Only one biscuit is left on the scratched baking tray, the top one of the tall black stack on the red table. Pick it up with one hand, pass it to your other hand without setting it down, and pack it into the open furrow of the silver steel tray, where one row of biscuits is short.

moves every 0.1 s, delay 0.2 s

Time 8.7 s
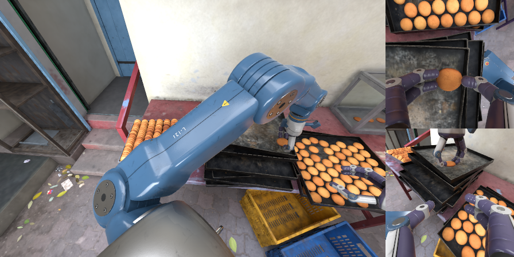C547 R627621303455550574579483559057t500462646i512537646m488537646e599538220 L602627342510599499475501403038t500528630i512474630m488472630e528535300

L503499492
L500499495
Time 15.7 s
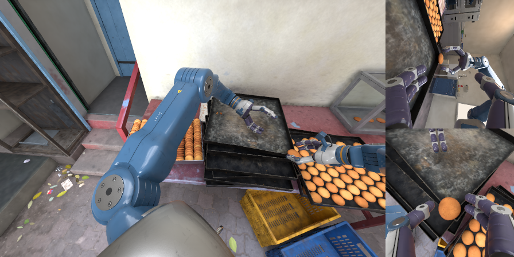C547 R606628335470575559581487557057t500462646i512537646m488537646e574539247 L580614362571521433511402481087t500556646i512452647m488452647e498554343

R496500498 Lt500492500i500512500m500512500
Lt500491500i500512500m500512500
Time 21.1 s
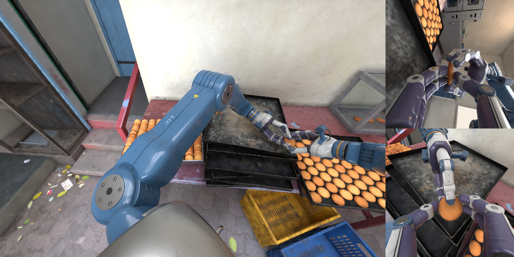C547 R600618342463560571581484556040t500471645i512525646m488531647e573538247 L597619346571522433513402482007t500513646i512489647m488489647e510554335

hold
Rt500502500m500496499
Rt500499500m500499500
Rt500498500i500502500m500502500
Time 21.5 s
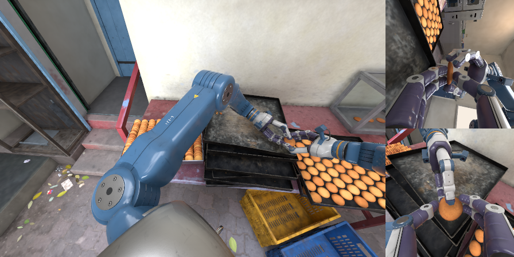C547 R600618342463560571581484556041t500470645i512525646m488532647e573538247 L597619346571522433513402482006t500513646i512489647m488489647e510554335

Rt500496500i500505500m500504500
Rt500492500i500510500m500508500
Rt500494500i500509500m500506500
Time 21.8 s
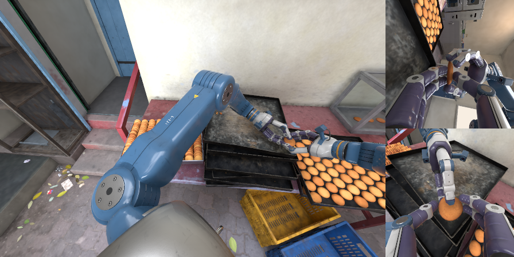C547 R600618342463560571581484556046t500468645i512528646m488534647e573538247 L597619346571522433513402482006t500513646i512489647m488489647e510554335

Rt500496500m500502500
Ri500504501m500499500
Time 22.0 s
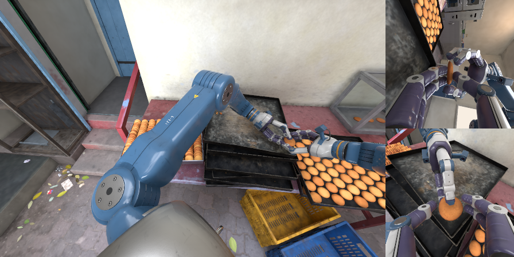C547 R600618342463560571581484556056t500463645i512534646m488538647e573538247 L597619346571522433513402482006t500513646i512489647m488489647e510554335

R498498496
R500497491
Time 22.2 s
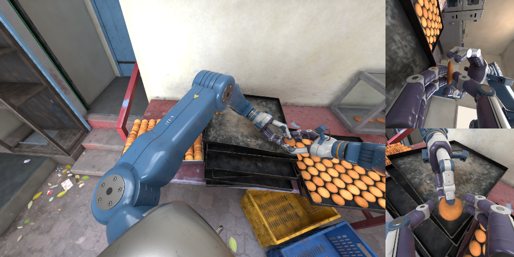C547 R600618342463560571581484556057t500463645i512536646m488538647e573538247 L597619346571522433513402482006t500513646i512489647m488489647e510554335

R504496483 L495498500502500499500
R508496475500501501500 L490497503506501498500
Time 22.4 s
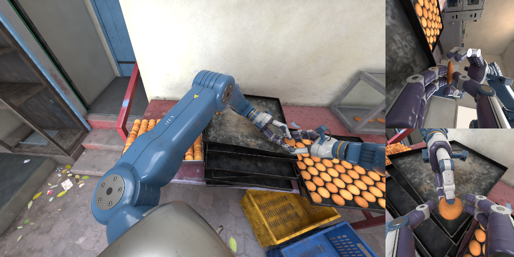C547 R601618341463560571581484556058t500462645i512537647m488538647e573537246 L597619346571522433513402482006t500513646i512489647m488489647e510554335

R512495469498504501500 L484495507511503497500
R513494464494508501500 L479494510515504497500
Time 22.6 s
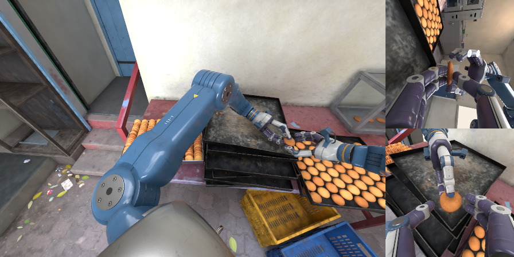C547 R604617334463560571582485555058t500462645i512537647m488537647e574535244 L595618347571524433510403476006t500513646i512489647m488489647e509553335

R513494463492511501500 L472493514520506495500
R512495465491513501500 L464490519526509492500
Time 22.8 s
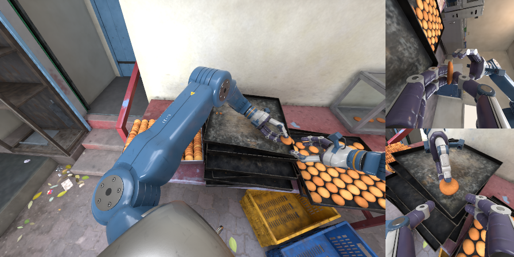C547 R607616327468563571586488550058t500462645i512537647m488537647e575530240 L591618349569530434507407465006t500513646i512489647m488489647e506550336

R512495466490514501500 L457487525531513490500
R511495467489514501500 L454486527534515490500
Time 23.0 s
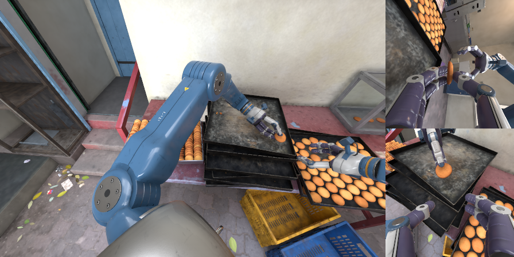C547 R611616319474567570591492541058t500462645i512537647m488537647e575525236 L583616354566538436497416446006t500513646i512489647m488489647e500545338

R511496467489514501500 L452485528535517490500
R511496468490514501500 L452485527534518490500
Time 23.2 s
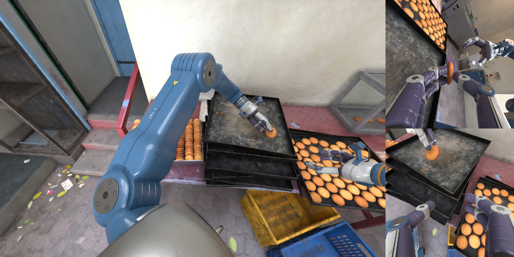C547 R614615312481572566595496532058t500462645i512537647m488537647e574520231 L573613360563549439483433428006t500513646i512489647m488489647e493540339

R509497474492512501500 L453486527534520490500
R505497483494508501500 L452487527534521491500
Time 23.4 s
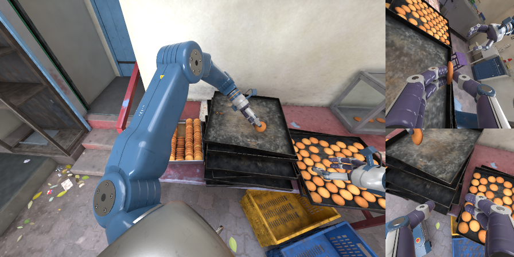C547 R616615307485575564597498525058t500462645i512537647m488537647e573517227 L566611365560556443472448419006t500513646i512489647m488489647e484536340

R502498490496504500500 L452487527534523492500
R500499494498502500500 L453489526533524493500
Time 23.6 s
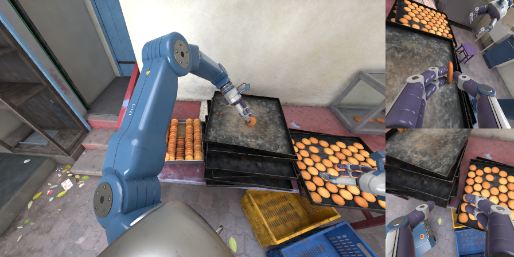C547 R618614304488578562598500519058t500462645i512537647m488537647e573515225 L557609371556565449456472415006t500513646i512489647m488489647e476533340

L454491524531525494500
L455493522530526496500
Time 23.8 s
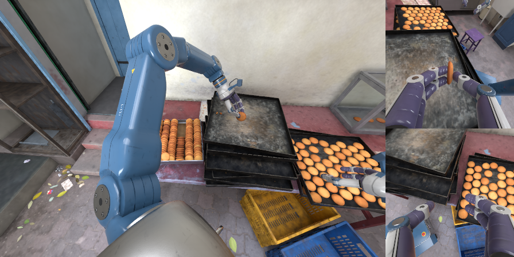C547 R619614302489579561599500517058t500462645i512537647m488537647e573514224 L545607378552575458436501423006t500513646i512489647m488489647e468530340

R498499499 L456496521530527498500
L458499520530529500500
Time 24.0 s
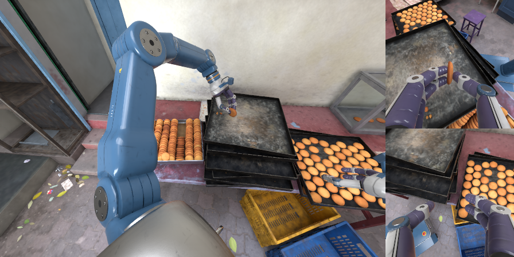C547 R619614302489579560599501517058t500462645i512537647m488537647e573514224 L536606383547581466423519439006t500513646i512489647m488489647e461530339

L460501517528530502500
L461505515526532504500
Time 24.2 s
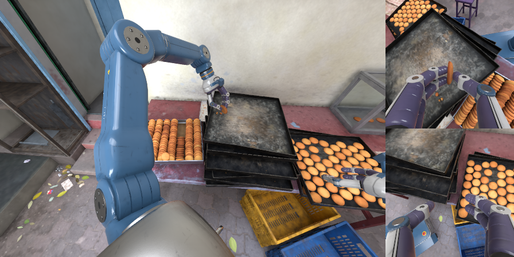C547 R619614302489579560599500517058t500462645i512537647m488537647e573514224 L530606387543586472415529456006t500513646i512489647m488489647e455530339

L463509513524533506500
L465512511522534508500
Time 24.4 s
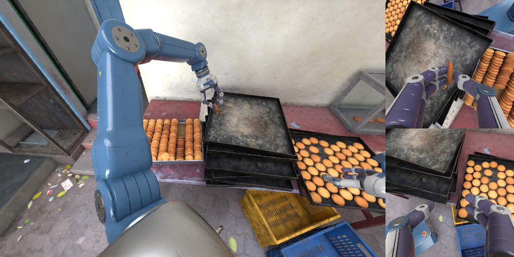C547 R619614302489579560599500517058t500462645i512537647m488537647e573514224 L521608392535592482406533490006t500513646i512489647m488489647e450530338

L467516509520535510500
L469519506517535512500
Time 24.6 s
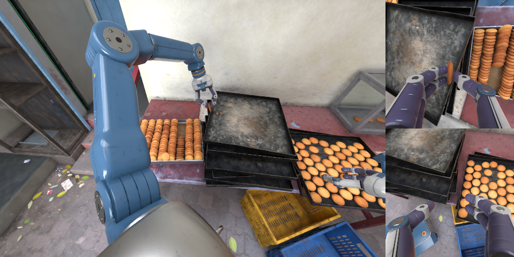C547 R619614302489579560599500517058t500462645i512537647m488537647e573514224 L515611395526596490406528519006t500513646i512489647m488489647e447531338

L471523503515536514500
L473525500512536515500
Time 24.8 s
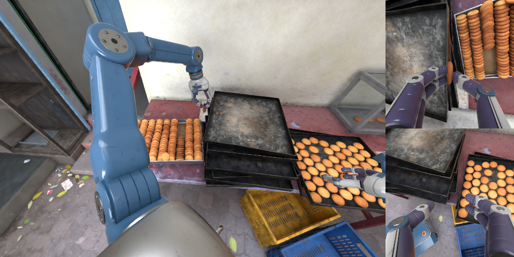C547 R619614302489579560599500517058t500462645i512537647m488537647e573514224 L511615396518598495410519540006t500513646i512489647m488489647e445532338

L473528497509537516500
L474529494506536516500
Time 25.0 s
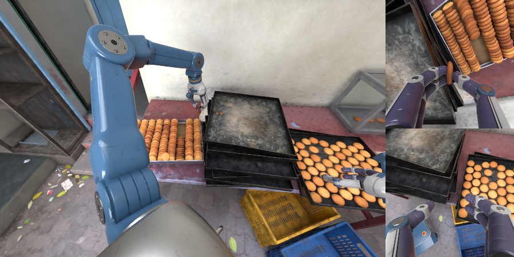C547 R619614302489579560599500517058t500462645i512537647m488537647e573514224 L506620397508600501423505564006t500513646i512489647m488489647e445532339

L475530492504536516500
L476530491502534515500
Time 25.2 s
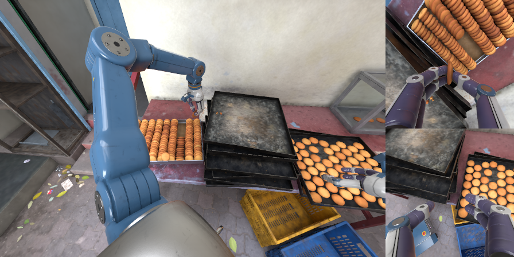C547 R619614302489579560599500517058t500462645i512537647m488537647e573514224 L500629397495600506449492586006t500513646i512489647m488489647e446534340

L479525490500528513500
L484519491499520510500
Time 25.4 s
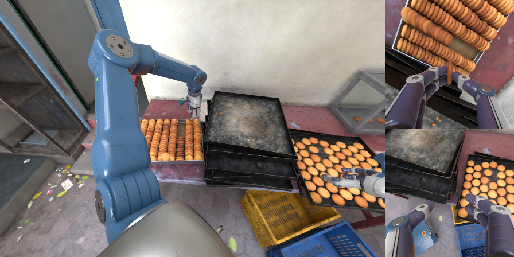C547 R619614302489579560599500517058t500462645i512537647m488537647e573514224 L496635396486599510473487595006t500513646i512489647m488489647e447535341

L487513492499514507500
L489509493499511506500
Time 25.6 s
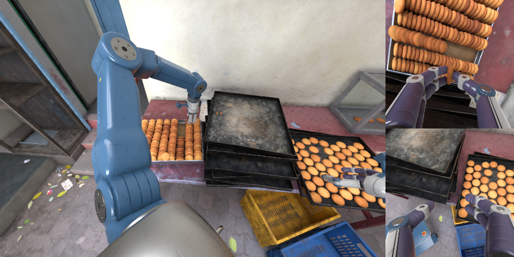C547 R619614302489579560599500517058t500462645i512537647m488537647e573514224 L494639394481598511487486598006t500513646i512489647m488489647e448537342

L490506494499508504500
L492502495500505503500
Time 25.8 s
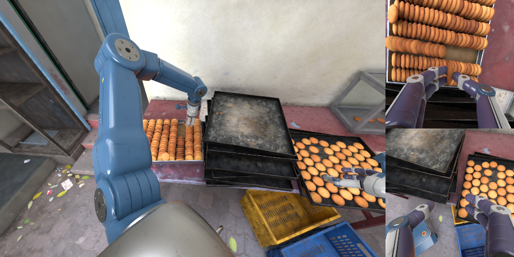C547 R619614302489579560599500517058t500462645i512537647m488537647e573514224 L493641394479597512494486599006t500513646i512489647m488489647e449537342

L493500496
L494499497
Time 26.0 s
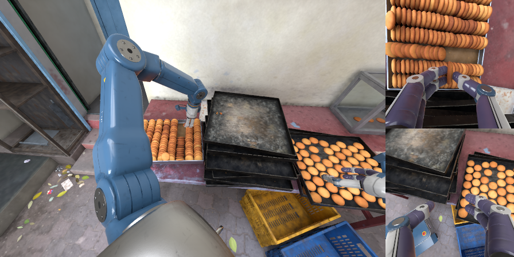C547 R619614302489579560599500517058t500462645i512537647m488537647e573514224 L492642393478597513499486599006t500513646i512489647m488489647e450537342

hold
hold
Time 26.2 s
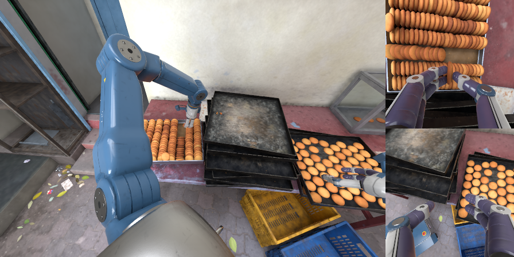C547 R619614302489579560599500517058t500462645i512537647m488537647e573514224 L492642393477597513499486599006t500513646i512489647m488489647e450537343

hold
L490501498499500500500
L486506499
L479513501
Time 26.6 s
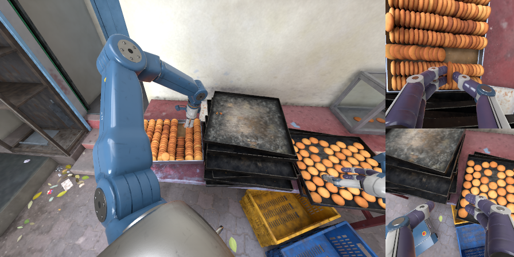C547 R619614302489579560599500517058t500462645i512537647m488537647e573514224 L492643393478597513499486599006t500513646i512489647m488489647e449538343

L475518502500500499500
L475520502
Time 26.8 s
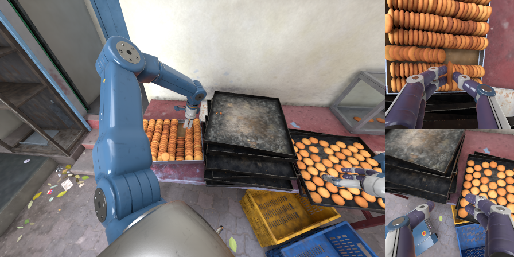C547 R619614302489579560599500517058t500462645i512537647m488537647e573514224 L490645394478597513499487599006t500513646i512489647m488489647e446541344

L478521501
L485521499
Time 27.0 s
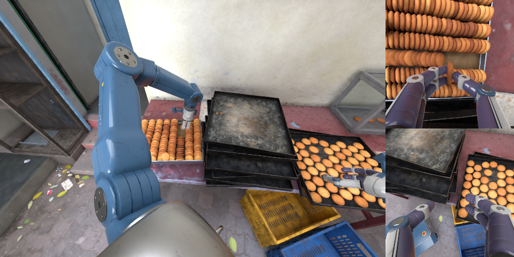C547 R619614302489579560599500517058t500462645i512537647m488537647e573514224 L486649395479597513499487599006t500513646i512489647m488489647e442545344

L492519497
L495514496
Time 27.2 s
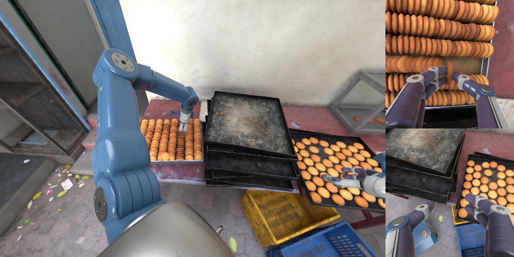C547 R619614302489579560599500517058t500462645i512537647m488537647e573514224 L483655396479597513499487599006t500513646i512489647m488489647e443548345

L495510496
L495507496
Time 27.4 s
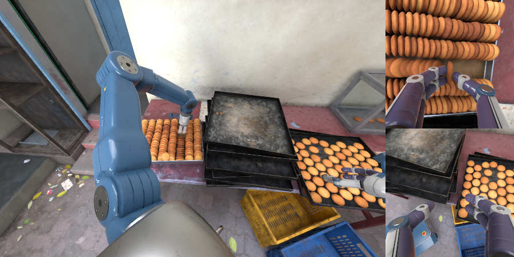C547 R619614302489579560599500517058t500462645i512537647m488537647e573514224 L483659396479597513499487599006t500513646i512489647m488489647e446548346

L494506496
L495505497
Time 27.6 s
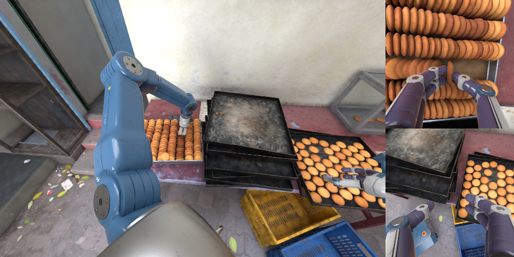C547 R619614302489579560599500517058t500462645i512537647m488537647e573514224 L483662396479597513499487599006t500513646i512489647m488489647e447549347

L495505497
hold
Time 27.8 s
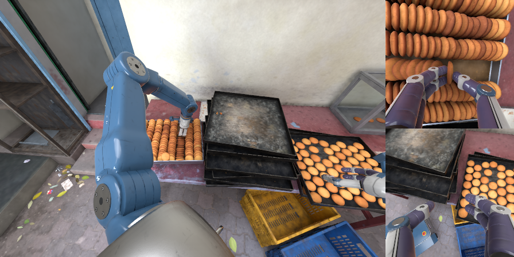C547 R619614302489579560599500517058t500462645i512537647m488537647e573514224 L483663396479597513499487599006t500513646i512489647m488489647e449549347

Lt500493497i500505498m500506497
L494497496t500498499i500502499m500502499
